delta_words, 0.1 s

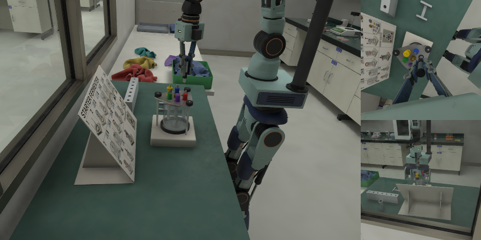R 48 353 1012, -1 100 0, 78 0 63, 18. Base. Camera 642, 4 50 87, 100 -8 0

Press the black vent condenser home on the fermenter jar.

R right 8 down 32 near 9 cw 1 close 18 B500500500
